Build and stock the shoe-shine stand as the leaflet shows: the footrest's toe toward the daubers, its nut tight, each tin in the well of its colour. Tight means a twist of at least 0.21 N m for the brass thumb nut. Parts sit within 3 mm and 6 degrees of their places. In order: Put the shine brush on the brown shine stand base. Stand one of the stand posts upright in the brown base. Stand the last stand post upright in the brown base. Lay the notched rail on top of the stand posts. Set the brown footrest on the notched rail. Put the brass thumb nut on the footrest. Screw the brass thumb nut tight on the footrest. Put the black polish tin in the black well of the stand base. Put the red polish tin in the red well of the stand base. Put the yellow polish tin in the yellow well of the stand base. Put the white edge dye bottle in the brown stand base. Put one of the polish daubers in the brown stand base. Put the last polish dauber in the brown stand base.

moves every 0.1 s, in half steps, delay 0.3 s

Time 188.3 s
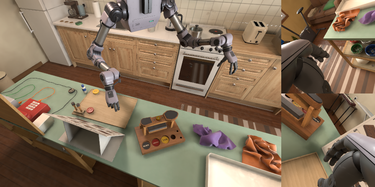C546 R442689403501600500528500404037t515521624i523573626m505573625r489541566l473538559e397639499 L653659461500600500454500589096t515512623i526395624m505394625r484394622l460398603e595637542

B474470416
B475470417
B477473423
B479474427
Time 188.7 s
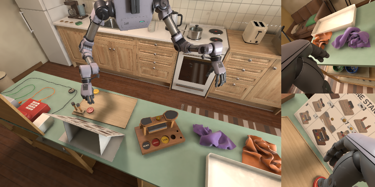C546 R400689420501600500508500400037t515521624i523573626m505573625r489541566l473538559e379639519 L619659432500600500473500596096t515512623i526395624m505394625r484394622l460398603e581637527

B480476431
R500500500 B482478437
B484481448
B487484457
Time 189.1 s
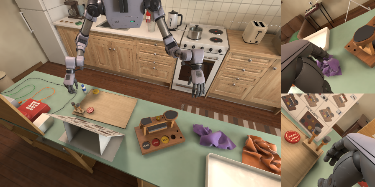C546 R361689447501600500485500401037t515521624i523573626m505573625r489541566l473538559e361639549 L577659411500600500495500600096t515512623i526395624m505394625r484394622l460398603e560637510

B491488467
B494492478
B498496490
hold
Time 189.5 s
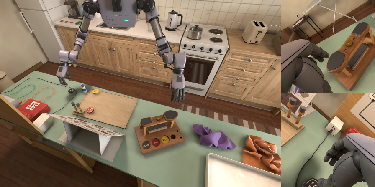C546 R338689470501600500471500404037t515521624i523573626m505573625r489541566l473538559e354639572 L547659402500600500510500599096t515512623i526395624m505394625r484394622l460398603e544637502

hold
hold
hold
hold
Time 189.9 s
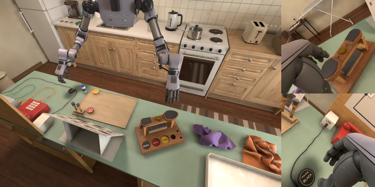C546 R335689474501600500468500405037t515521624i523573626m505573625r489541566l473538559e352639578 L541659400500600500513500599096t515512623i526395624m505394625r484394622l460398603e539637501

hold
R500514503t500497500i500503499m500503500
R496530505t500494500i501507499m500507500
R496544508500498500500t500491500i501509500m500509500
R495546506t500489500i501510500m500510500
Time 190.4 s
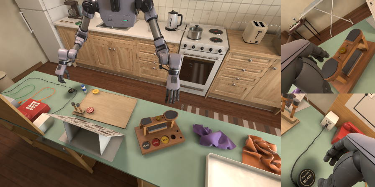C546 R335689474500600500468500405037t515521624i523573626m505573625r489541566l473538559e353639578 L541659400500600500513500599096t515512623i526395624m505394625r484394622l460398603e539637501

R496542505t500490500i501509500m500509500
R496536505498498501500
R498522504
hold
